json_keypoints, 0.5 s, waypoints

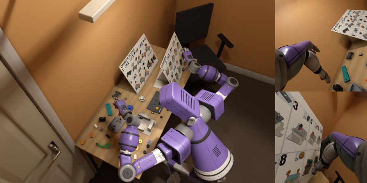R 530 -501 148, 52 -37 -77, 63 -44 64, 96, tips 15 -12 123, 21 106 124, 4 106 125, -13 107 122. L 537 234 219, 64 6 -77, -73 37 -57, 72, tips 15 12 123, 15 -105 124, 6 -44 74, -10 -40 66. Base. Camera -126 685 1495, 41 -40 -82, -72 -70 -2
{"right": {"points": [467.0, -455.9, 240.5, 493.5, -474.9, 111.2, 566.1, -526.2, 185.8], "thumb": [15.0, -12.1, 123.0], "index": [21.1, 105.7, 124.2], "middle": [4.0, 106.4, 125.3], "ring": [-12.5, 106.8, 121.6]}, "left": {"points": [460.6, 226.3, 311.6, 503.8, 250.8, 193.1, 570.4, 216.5, 245.7], "thumb": [15.1, 12.3, 123.0], "index": [15.1, -104.9, 123.9], "middle": [6.0, -43.6, 74.3], "ring": [-10.2, -40.2, 65.8]}, "base": [0.0, 0.0, 0.000]}

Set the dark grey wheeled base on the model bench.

{"right": {"points": [467.0, -455.8, 240.6, 493.5, -474.9, 111.4, 566.2, -526.1, 185.9], "thumb": [14.9, -12.0, 123.1], "index": [21.1, 105.6, 124.3], "middle": [3.9, 106.3, 125.3], "ring": [-12.6, 106.7, 121.6]}, "left": {"points": [504.1, 212.4, 317.0, 537.1, 225.4, 198.4, 588.2, 208.1, 226.3], "thumb": [15.2, -7.2, 119.3], "index": [15.6, -79.0, 109.1], "middle": [6.0, -43.3, 74.4], "ring": [-10.2, -40.2, 65.7]}}
